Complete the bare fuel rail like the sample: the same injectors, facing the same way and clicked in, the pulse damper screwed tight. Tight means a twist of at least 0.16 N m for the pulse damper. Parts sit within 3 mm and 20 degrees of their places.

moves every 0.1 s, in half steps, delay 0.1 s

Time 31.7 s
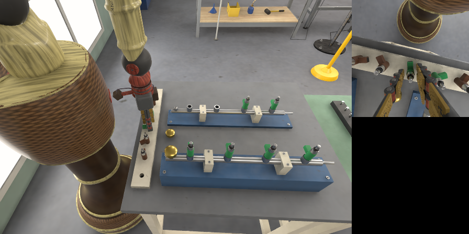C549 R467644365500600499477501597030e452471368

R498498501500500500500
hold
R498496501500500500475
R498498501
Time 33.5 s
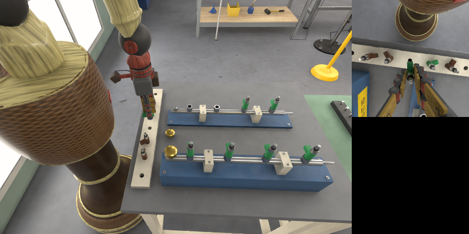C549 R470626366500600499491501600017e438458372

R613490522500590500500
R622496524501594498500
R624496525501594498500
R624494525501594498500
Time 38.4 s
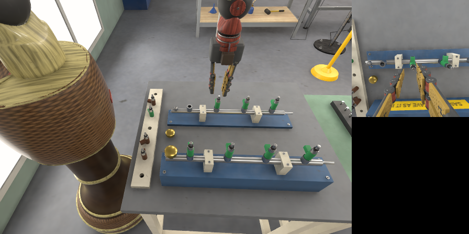C549 R529609379499600500600501498030e456463379

R387480509499476502500
R374508508499470502500
R366536508501466502500
R367554506501464502500
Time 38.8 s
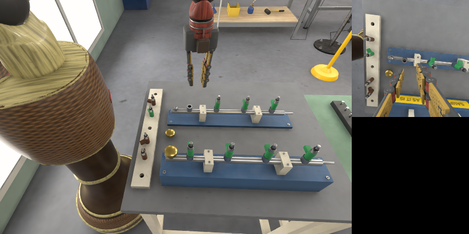C549 R504604381500600500598500517030e439452380

R367572504501464502500
R373582504501468502500
R389576504501476502500
R410560505501482502500
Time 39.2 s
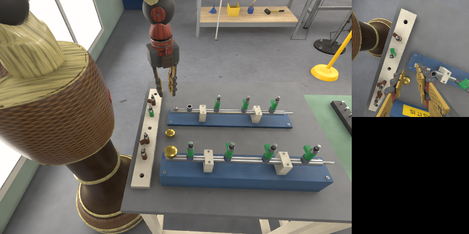C549 R477620382499600500591501540030e437455381

R441536503500490500500
R465518501500494500500
R485504500
hold
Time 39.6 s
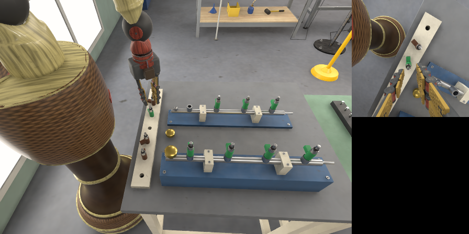C549 R467627383499600499588501547030e438458382

R498498499
hold
hold
hold
R498512499
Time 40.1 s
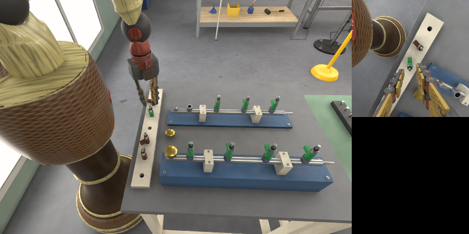C549 R466627383499600500588501547030e438458382

R498526499
R498544499
R499552498
R497554497
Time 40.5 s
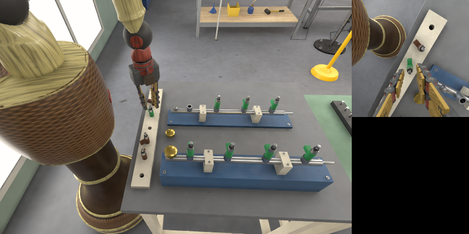C549 R466636382498600500588502547030e445465382

R499544498499500498496
R496532499
R496518501
R498506501500500500506
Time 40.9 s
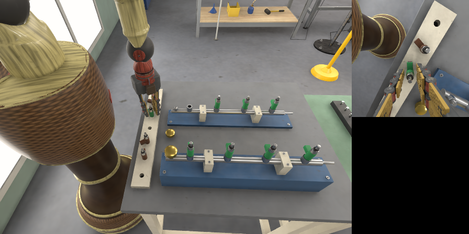C549 R466643382499600499588501547028e450471382

hold
R498498499
R498498499500500500474
hold
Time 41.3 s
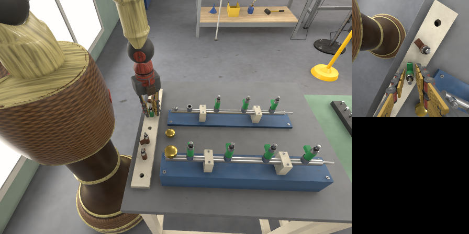C549 R466644382498600499588502547025e451472382

hold
hold
hold
hold
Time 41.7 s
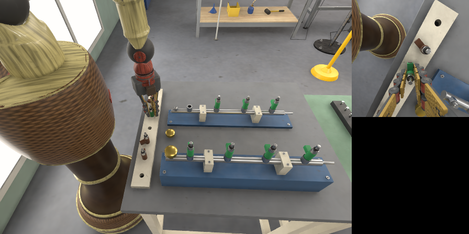C549 R466644382498600499588502547017e451472382

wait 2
R498486499
R498472499
R499444498
R504422499502502499500
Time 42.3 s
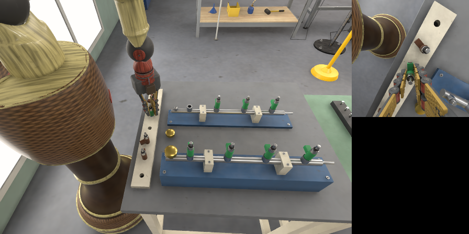C549 R466642382499600499588502547017e449470382

R520414499500508500500
R539424498500516500500
R571448496501528502500
R597474493501538502500
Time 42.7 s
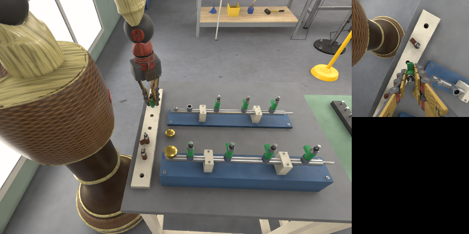C549 R470626382499600499591501542017e439458381

R614492493501544502500
R616498492499546498500
R602496494499540498500
R577494494499532496500
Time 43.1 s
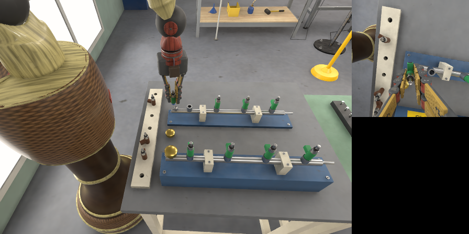C549 R495623381498600500600502509017e450462380

R548494496499522496500
R525496500499512498500
R511496501
hold
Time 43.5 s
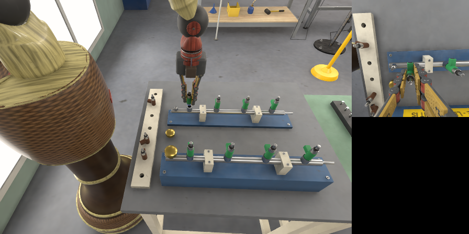C549 R505623380498600500600502496017e453464380

hold
hold
R496500501
R496504501
R496508501
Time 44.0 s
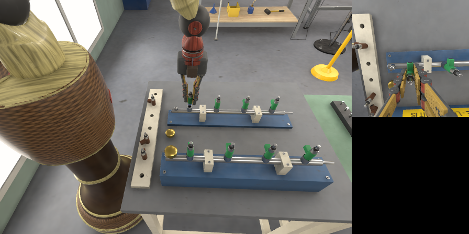C549 R505623380498600500600502496017e453464380

R496510501
R496510501
R498510501
R498512501
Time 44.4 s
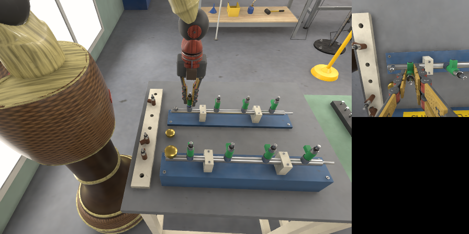C549 R505626381498600500600502496017e455466380

R496514501
R496512501
R496508501
R496506501
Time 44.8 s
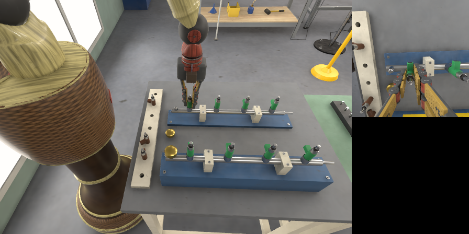C549 R505629380499600500600501496017e456468380

R497508503
hold
hold
R496502501
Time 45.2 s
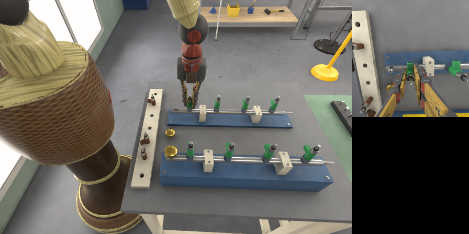C549 R505629381498600500600502496017e457468380

R496498501
R496494501
R496490501
hold
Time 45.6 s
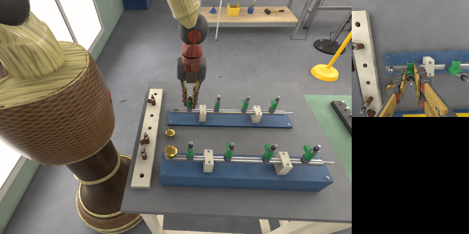C549 R505629381498600500600502496017e456467380

hold
R496492501500500500515
R496494501500500500513
R496496501
hold
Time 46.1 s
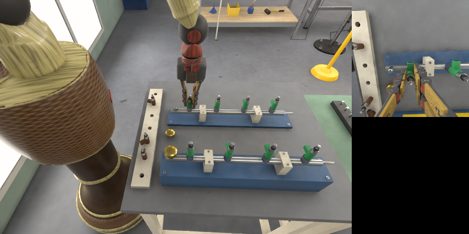C549 R505629380499600500600501496019e456467380

hold
hold
hold
R500496500
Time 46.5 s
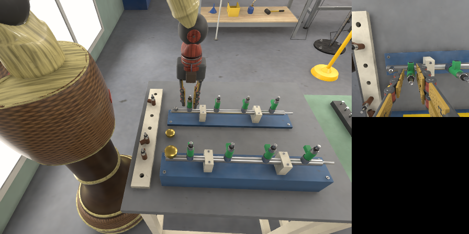C549 R505629381498600500600502496030e456467380

R498486501
R498472501
R495446497500490500500
R495422495500476500520
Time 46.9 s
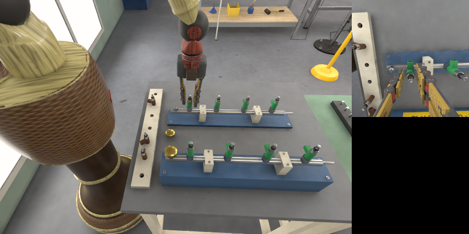C549 R505623381498600500600502498030e453464380

R492410492502450499500
R486416487500426500500
R482442480500408500500
R477468475501398502500
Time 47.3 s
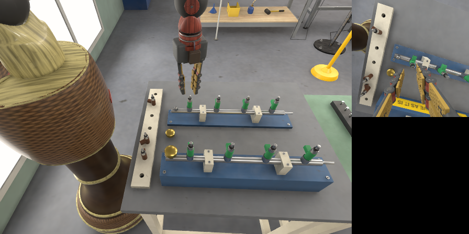C549 R503607378500600500589500545032e441453379

R471490468499394502500
R470500464498394501500
R462518458500396500500
R460534457500396500500
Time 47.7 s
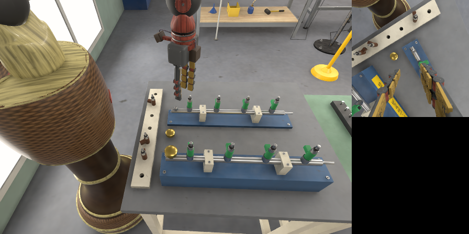C549 R498607371500600499542501591050e439452377

R460554457498394501500
R463572462498394501500
R469584467498396501500
R474588472500396500500
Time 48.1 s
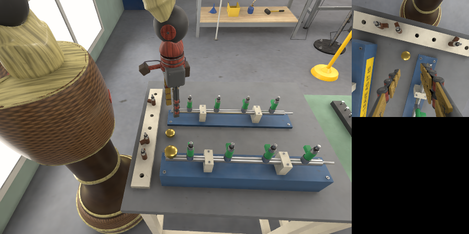C549 R491622362500600499459501591050e445459370

R478576479499402498500
R484558486499414498500
R490534492498438499500
R493518496498464499500
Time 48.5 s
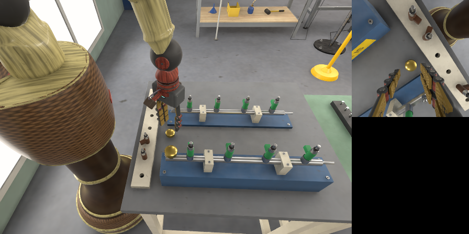C549 R488636359500600500414500552050e452468366

R496504499499484498500
hold
hold
hold
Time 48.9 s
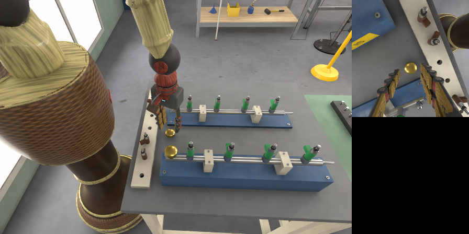C549 R488637359501600499411501545050e453469366

R499506502
R497516503
R497528503
R497532503
R497532503
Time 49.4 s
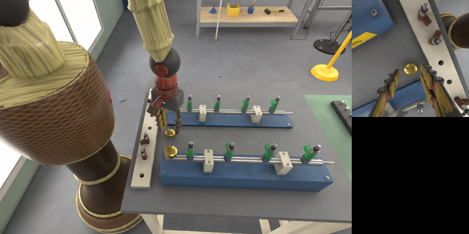C549 R488641359501600499411501545050e456474365

R498526501500500500496
R498518501
R496510501
R496502501499500498506
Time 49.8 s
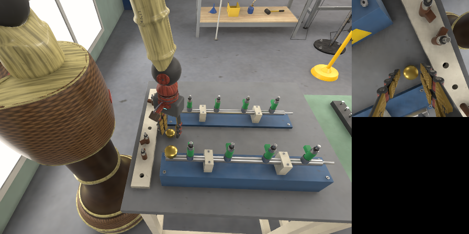C549 R488647359500600500411501545050e459477365

hold
hold
R499498502500500500460
R499498502500500500460
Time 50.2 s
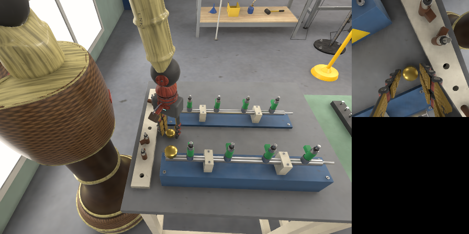C549 R488647359501600499411501546046e459478365

R498496501500500500460
R498496501500500500464
R498496501
hold
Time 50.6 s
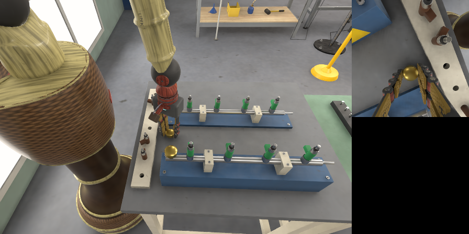C549 R488647359501600499411501546034e459478365

hold
hold
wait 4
R497484503
R497470503500498500500
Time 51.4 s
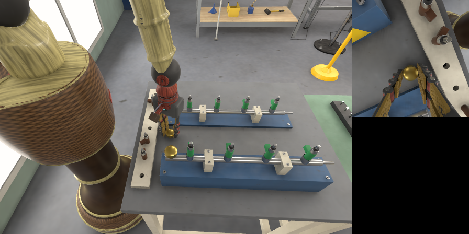C549 R488647359501600499411501546034e459478365

R499444504500490500500
R498422507500476500500
R502412514500452500500
R504422524500430500500
